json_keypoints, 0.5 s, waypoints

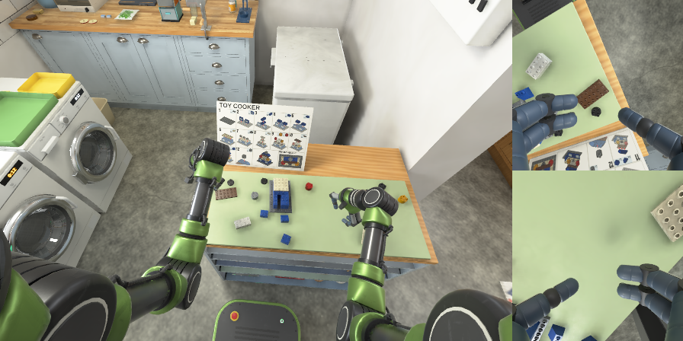R 506 -289 81, 0 1 -100, -80 -60 -1, 41, tips 0 -29 129, 12 29 130, -12 28 130. L 543 226 186, 0 0 -100, 49 87 0, 44, tips 0 31 129, 12 -30 130, -12 -30 131. Base. Camera 105 6 932, 56 5 -83, 9 -100 0
{"right": {"points": [505.4, -290.4, 200.9, 530.1, -270.9, 81.2, 481.2, -307.3, 80.7], "thumb": [0.0, -29.4, 129.4], "index": [11.5, 28.9, 130.3], "middle": [-11.5, 28.5, 130.4]}, "left": {"points": [542.7, 226.8, 305.5, 558.1, 254.0, 185.4, 527.0, 198.4, 185.7], "thumb": [0.0, 31.1, 129.5], "index": [11.5, -29.6, 130.4], "middle": [-11.5, -29.7, 130.6]}, "base": [0.0, 0.0, 0.000]}

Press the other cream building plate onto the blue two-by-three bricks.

{"right": {"points": [443.9, -402.3, 168.6, 469.5, -386.0, 48.5, 417.1, -417.2, 48.6], "thumb": [0.0, -30.0, 129.2], "index": [11.5, 28.5, 130.4], "middle": [-11.5, 28.7, 130.3]}, "left": {"points": [542.6, 226.9, 305.4, 558.1, 254.2, 185.3, 526.9, 198.4, 185.6], "thumb": [0.0, 31.3, 129.5], "index": [11.5, -29.7, 130.3], "middle": [-11.5, -29.6, 130.4]}, "base": [-0.1, 0.0, 0.000]}
